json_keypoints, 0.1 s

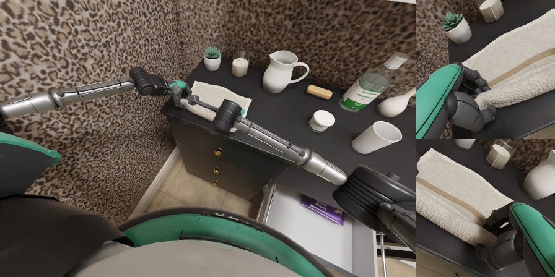R 469 59 869, 10 14 -98, 98 -20 7, 20, tips 16 34 122, 21 67 125, 4 69 125, -12 67 122, -28 68 109. L 522 227 870, 4 -18 -98, -97 21 -8, 22, tips 16 -33 123, 21 -69 125, 4 -71 125, -12 -68 122, -28 -69 109. Base. Head 14 55. Camera 95 17 1351, 50 14 -85, 24 -97 -1
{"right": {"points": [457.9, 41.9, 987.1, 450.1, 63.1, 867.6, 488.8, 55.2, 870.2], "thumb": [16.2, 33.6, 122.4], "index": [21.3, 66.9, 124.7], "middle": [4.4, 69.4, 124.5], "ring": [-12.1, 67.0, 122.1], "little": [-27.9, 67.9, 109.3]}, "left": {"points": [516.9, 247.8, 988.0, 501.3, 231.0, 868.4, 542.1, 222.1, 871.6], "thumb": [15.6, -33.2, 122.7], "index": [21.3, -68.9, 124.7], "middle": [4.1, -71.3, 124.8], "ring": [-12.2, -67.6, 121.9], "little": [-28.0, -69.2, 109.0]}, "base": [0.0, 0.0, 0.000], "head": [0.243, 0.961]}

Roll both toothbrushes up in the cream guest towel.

{"right": {"points": [458.3, 42.1, 985.8, 457.7, 61.9, 866.8, 481.2, 57.0, 868.3], "thumb": [16.2, 40.2, 120.9], "index": [20.7, 60.2, 123.7], "middle": [4.4, 67.0, 124.5], "ring": [-12.1, 64.6, 122.1], "little": [-27.9, 66.8, 109.3]}, "left": {"points": [516.9, 248.4, 985.4, 508.8, 229.8, 866.5, 533.4, 224.5, 868.3], "thumb": [16.1, -40.2, 120.5], "index": [20.7, -62.3, 123.9], "middle": [4.1, -68.0, 124.0], "ring": [-12.3, -66.0, 121.9], "little": [-28.0, -68.0, 109.0]}, "head": [0.242, 0.959]}
